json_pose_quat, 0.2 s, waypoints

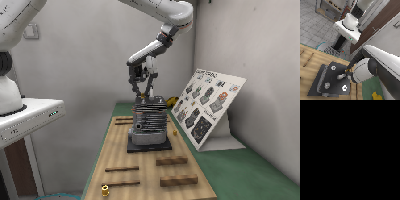R 547 170 1007, 1 0 -100, -100 -1 -1, 2, tips 22 49 177, 22 82 178, 9 62 98, -14 58 87, -31 57 79. Base. Camera 686 -410 1144, -18 94 -28, 98 18 -1
{"arm": {"position": [0.547, 0.170, 1.007], "rotation": [0.003, -0.711, 0.703, -0.001], "gripper": 0.002, "thumb": [0.022, 0.049, 0.177], "index": [0.022, 0.082, 0.178], "middle": [0.009, 0.062, 0.098], "ring": [-0.014, 0.058, 0.087], "little": [-0.031, 0.057, 0.079]}, "base": [0.000, 0.000, 0.000]}

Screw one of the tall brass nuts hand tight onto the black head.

{"arm": {"position": [0.548, 0.169, 1.006], "rotation": [0.002, -0.811, 0.586, 0.000], "gripper": 0.004, "thumb": [0.022, 0.047, 0.177], "index": [0.022, 0.083, 0.178], "middle": [0.009, 0.062, 0.097], "ring": [-0.014, 0.058, 0.086], "little": [-0.030, 0.056, 0.078]}}
